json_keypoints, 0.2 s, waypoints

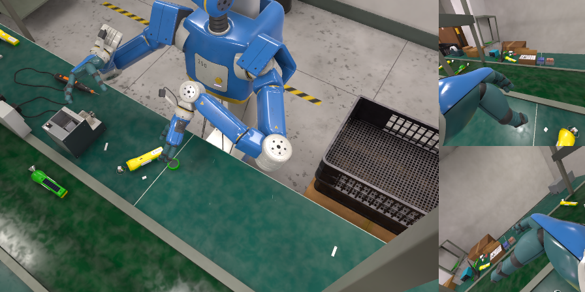R 543 -175 1191, 63 75 -19, 75 -66 -8, 96, tips 15 -12 123, 21 106 124, 4 106 125. L 508 63 1017, 38 -45 -81, -78 -62 -3, 68, tips 15 -6 124, 21 -89 125, 4 -89 125. Base. Camera 866 604 2023, -40 -32 -86, -56 83 -5
{"right": {"points": [467.1, -264.5, 1213.6, 499.7, -136.6, 1195.4, 586.8, -212.6, 1186.6], "thumb": [15.0, -11.9, 123.1], "index": [21.2, 105.6, 124.3], "middle": [4.0, 106.2, 125.3]}, "left": {"points": [462.7, 116.9, 1114.0, 473.7, 36.1, 1015.6, 542.8, 90.6, 1017.9], "thumb": [15.4, -6.3, 124.2], "index": [21.1, -89.1, 125.4], "middle": [4.2, -89.5, 125.4]}, "base": [0.0, 0.0, 0.000]}

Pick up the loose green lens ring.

{"right": {"points": [467.3, -264.8, 1213.9, 499.8, -136.8, 1195.6, 587.0, -212.8, 1186.8]}, "left": {"points": [463.9, 84.2, 1069.9, 457.1, 20.3, 958.8, 530.3, 74.5, 960.5], "thumb": [15.5, -3.6, 124.0], "index": [21.1, -89.9, 125.0], "middle": [4.1, -89.7, 125.3]}, "base": [0.0, 0.2, 0.000]}
